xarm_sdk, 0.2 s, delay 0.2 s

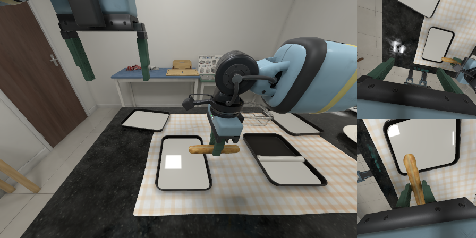R 452 -106 127, 0 0 -100, 100 0 0, 28. L 473 129 326, 0 0 -100, 0 -100 0, 110. Base. Head 0 35. Camera 214 0 393, 82 0 -57, 0 -100 0
right.set_servo_cartesian([452.1, -106.1, 126.5, -179.9, 0.2, 90.3])
right.set_gripper_position(218)
left.set_servo_cartesian([473.0, 129.4, 325.8, -180.0, 0.1, 0.2])
left.set_gripper_position(850)
base.move(0.0, 0.0, 0.0)
head.move(0.1, 35.1)

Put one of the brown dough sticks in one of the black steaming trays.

right.set_servo_cartesian([432.4, -64.1, 108.0, -179.9, -0.2, 90.2])
right.set_gripper_position(205)
left.set_servo_cartesian([473.0, 129.2, 325.8, -180.0, 0.1, 0.2])
base.move(0.0, -0.2, 0.0)
